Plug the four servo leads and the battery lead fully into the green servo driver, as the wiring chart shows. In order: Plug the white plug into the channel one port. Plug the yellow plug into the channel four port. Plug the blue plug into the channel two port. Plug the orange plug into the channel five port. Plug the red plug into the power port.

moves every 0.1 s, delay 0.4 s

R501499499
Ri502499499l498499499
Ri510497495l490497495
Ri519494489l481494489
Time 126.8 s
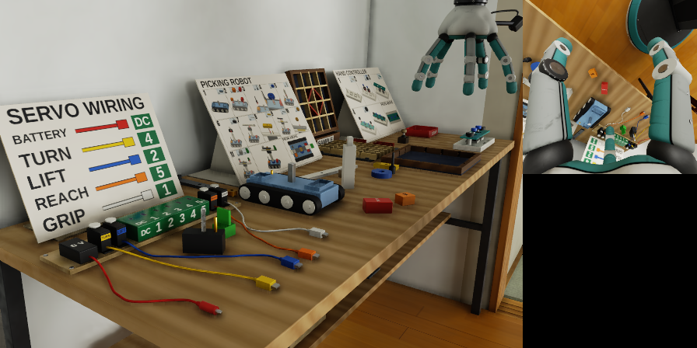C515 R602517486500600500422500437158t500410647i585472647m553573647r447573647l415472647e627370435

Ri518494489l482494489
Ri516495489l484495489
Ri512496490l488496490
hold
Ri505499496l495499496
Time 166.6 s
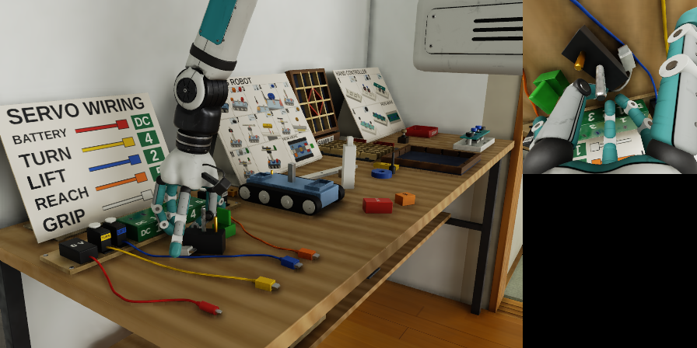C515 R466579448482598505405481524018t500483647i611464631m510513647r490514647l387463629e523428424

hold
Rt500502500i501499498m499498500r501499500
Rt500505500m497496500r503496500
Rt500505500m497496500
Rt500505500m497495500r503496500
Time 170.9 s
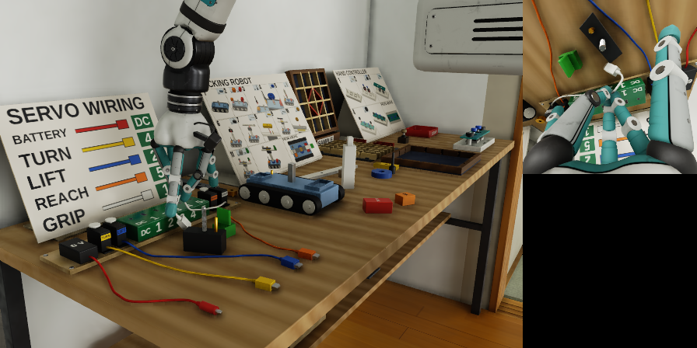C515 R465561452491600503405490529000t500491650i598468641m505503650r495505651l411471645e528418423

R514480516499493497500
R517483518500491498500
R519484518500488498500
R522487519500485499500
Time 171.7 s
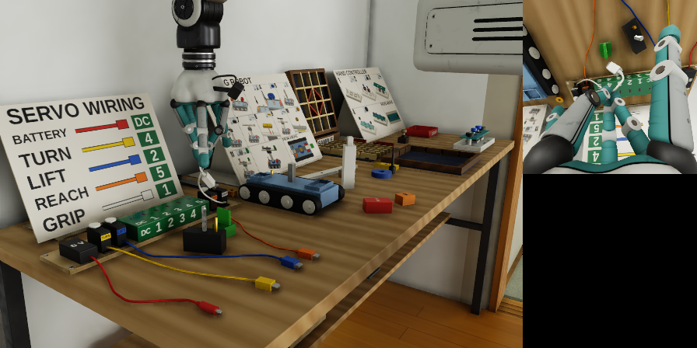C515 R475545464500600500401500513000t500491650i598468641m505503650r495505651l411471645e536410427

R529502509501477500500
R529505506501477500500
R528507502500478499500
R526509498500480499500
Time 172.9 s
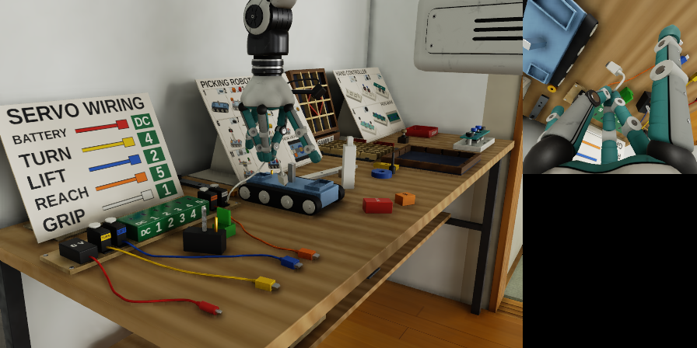C515 R506549472500600500425500434000t500491650i598468641m505503650r494505651l411471645e548402434

R507507494500505500500
R512515488500510500500
R515520485500512500500
R514520485500512500500
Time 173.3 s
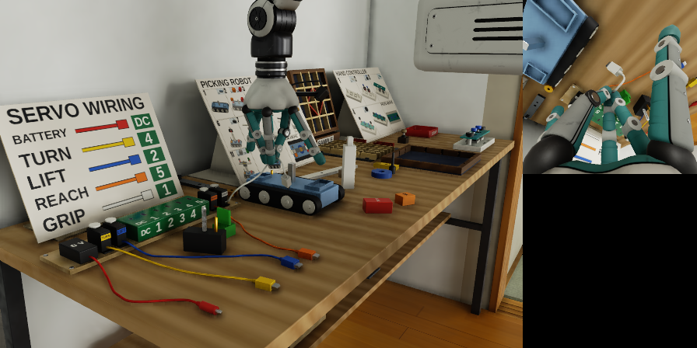C515 R507550472500600500427500432000t500491650i598468641m505503650r494505651l411471645e549402434

R512518488500510500500
R509516491500507501500
R507515494500505501500
R507514495500503500500
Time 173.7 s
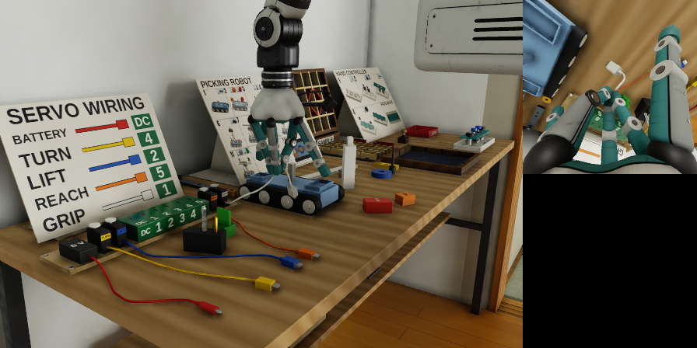C515 R510556467500600500419500441000t500491650i598468641m505503650r494505651l411471645e547404435

R505514496500502500500
R502514497500502500500
R499514499
R497513501
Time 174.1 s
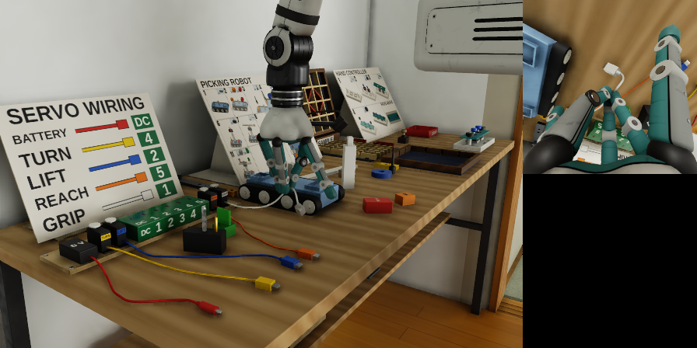C515 R514563463500600500413500451000t500491650i598468641m505503650r494505651l411471645e545407436

R496511502
R495510503
R494509503
R492509503
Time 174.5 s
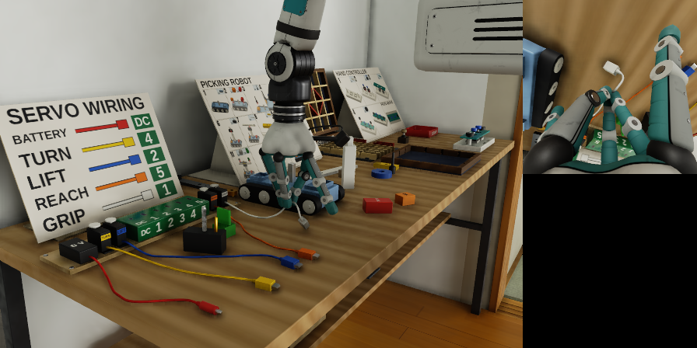C515 R514570462500600500412500453000t500491650i598468641m505503650r494505651l411471645e542412438

R492508503
R493507504
R493507505
R493506504
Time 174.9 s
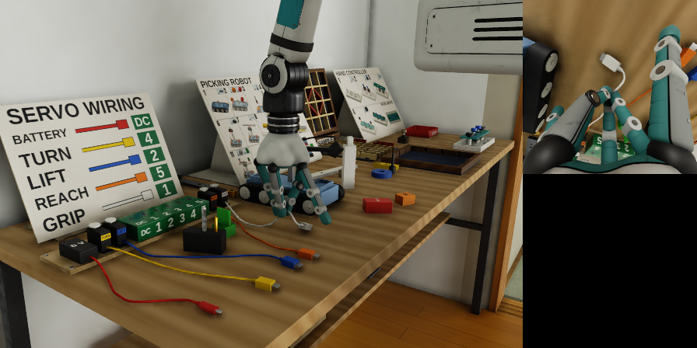C515 R512575463500600500412500453000t500491650i598468641m505503650r494505651l411471645e540417440

R495503502
hold
R501499500
hold
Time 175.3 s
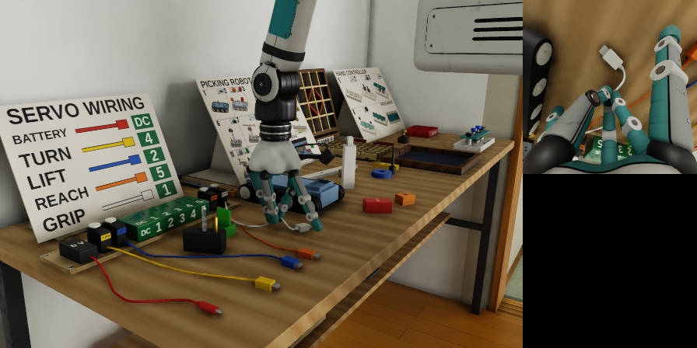C515 R508578465500600500412500453000t500491650i598468641m505503650r494505651l411471645e538421441

hold
Rt500513492i503499498m492493495r509491494l498500499
Rt500502495i504499497m498501498r502500497l490497494
Rt500490497i509497493m505511498r495510497l484495490
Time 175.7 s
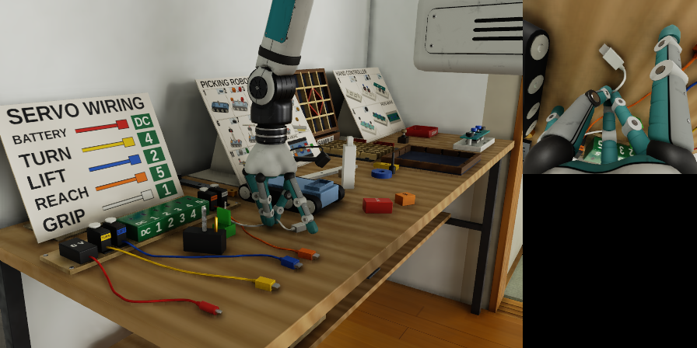C515 R507579466500600500412500453000t500491650i598468641m505503650r494505651l411471645e537423441

Rt500484499m507514497r493514498l481494488
Rt500486498m509517496r492516496l484495489
Rt500493499m507512498r494510498
Ri504499497m504506500r497504499
Rt500501500i504499497m501501501
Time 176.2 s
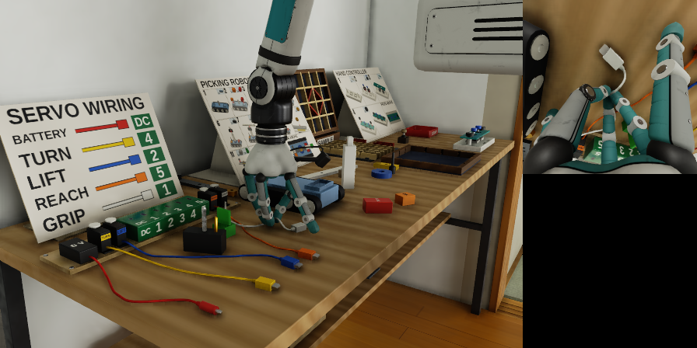C515 R507579466500600500412500453006t500487647i602467638m507506648r493507649l400468639e537423441

Ri504499497
Ri504499496
Ri504499496
hold
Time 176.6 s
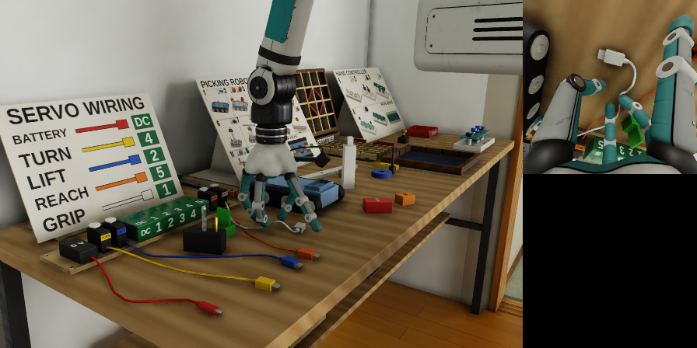C515 R507579466500600500412500453031t500476646i607465634m514519646r486519646l388464630e537423441

Rr500499500
R501494500
R501486500
R504480500500501500500
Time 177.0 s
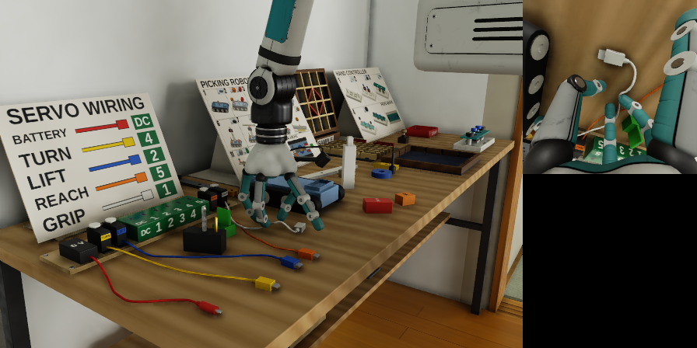C515 R507579466500600500412500453030t500477646i611464630m514518646r486519646l388464630e537423441

R508478498500502500500
R513481496500508500500
R517486494500518500500
R519492494500529500500
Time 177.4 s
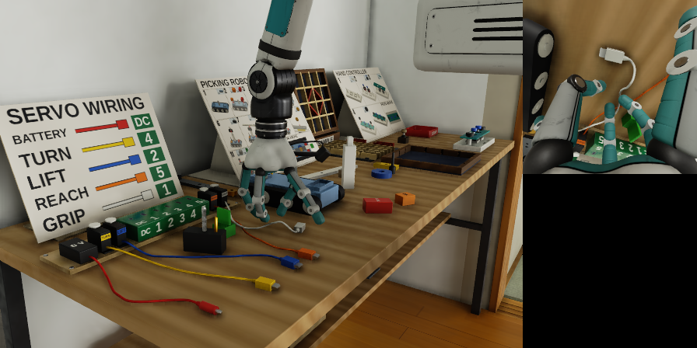C515 R507576466500600500412500453030t500477646i613464629m513518646r486518646l388464630e538420440

R519496494500538500500
R519500494500541500500
R519503494500537500500
R517506495500527500500
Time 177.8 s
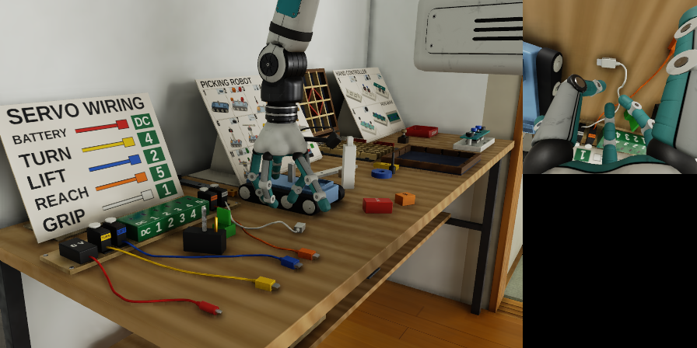C515 R511569464500600500406500465030t500477646i613464629m514518646r486518646l388464630e542413438

R517511495500516500500
R513511496500507500500
hold
R503500499
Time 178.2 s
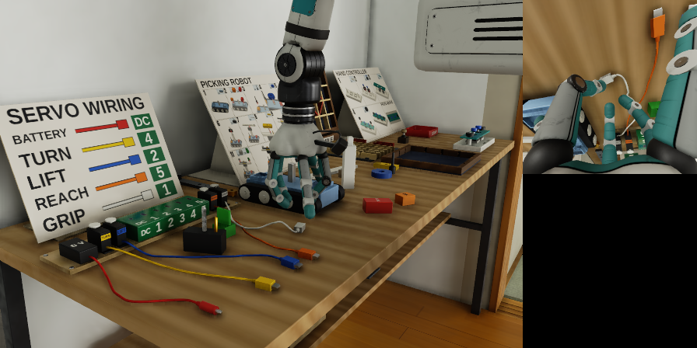C515 R519569462500600500402500520030t500477646i613464629m514518646r486518646l388464630e544410439

hold
hold
hold
hold
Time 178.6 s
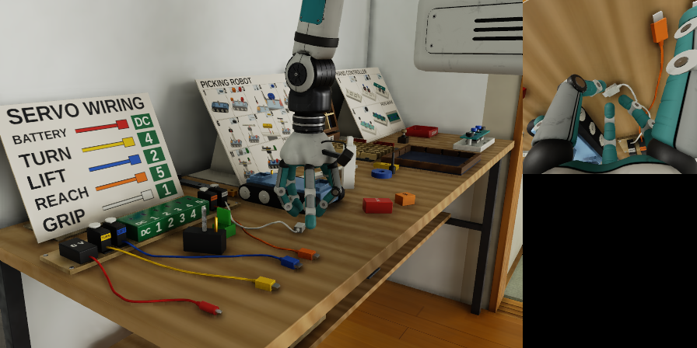C515 R524573460500600500406500535030t500477646i613464629m514518646r486518646l388464630e544413441

hold
R496506503
R492512505
R493514505
R496511503
R499509502
R500507501
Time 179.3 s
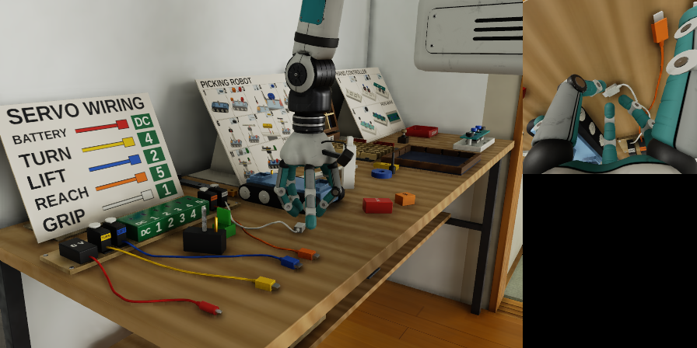C515 R523574461500600500406500534030t500477646i613464629m514518646r486518646l388464630e544414441

R501507500
R501507500
R501504500
hold
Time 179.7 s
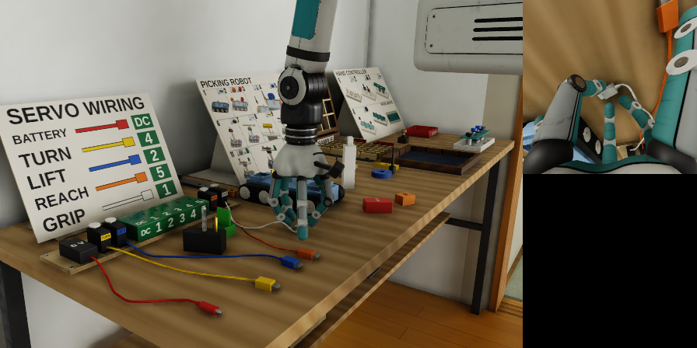C515 R520579462500600500406500534030t500477646i613464629m514518646r486518646l388464630e541419443

hold
Rt500503500m498498500r502498500
Rt500504500m497497500r503497500
hold
